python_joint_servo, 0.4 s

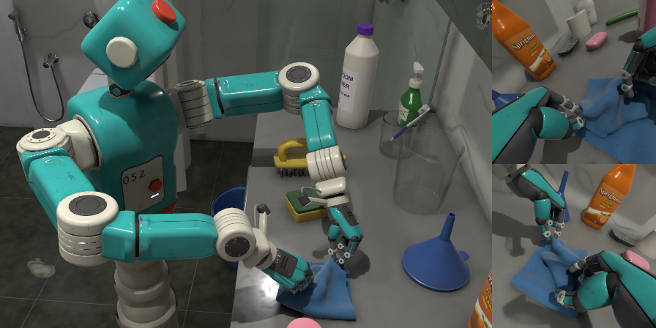R joints 99 14 -100 76 -91 38 -132, 425 85 38, -19 40 -90, 90 43 0, 18, tips 10 12 83, 10 50 83, 4 29 49, -6 27 43, -14 26 39. L joints 115 56 -121 98 77 -34 70, 444 164 38, 7 -43 -90, -99 -16 0, 0, tips 8 -26 81, 11 -36 82, 4 -30 42, -6 -28 37, -14 -28 34. Torso joints 324. Camera 789 -336 654, -62 53 -58, 65 76 1
right.servo_j([1.732, 0.238, -1.739, 1.319, -1.590, 0.666, -2.296])
right.gripper.move(0.018)
right.move_thumb(0.010, 0.012, 0.083)
right.move_index(0.010, 0.050, 0.083)
right.move_middle(0.004, 0.029, 0.049)
right.move_ring(-0.006, 0.027, 0.043)
right.move_little(-0.014, 0.026, 0.039)
left.servo_j([2.014, 0.973, -2.108, 1.708, 1.341, -0.586, 1.220])
left.gripper.move(0.000)
left.move_thumb(0.008, -0.026, 0.081)
left.move_index(0.011, -0.036, 0.082)
left.move_middle(0.004, -0.030, 0.042)
left.move_ring(-0.006, -0.028, 0.037)
left.move_little(-0.014, -0.028, 0.034)
torso.move(0.324)

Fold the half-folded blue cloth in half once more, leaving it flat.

right.servo_j([1.658, 0.129, -1.664, 1.044, -1.444, 0.730, -2.634])
right.move_index(0.009, 0.049, 0.083)
right.move_middle(0.004, 0.028, 0.049)
left.move_thumb(0.012, -0.039, 0.076)
left.move_index(0.012, -0.026, 0.077)
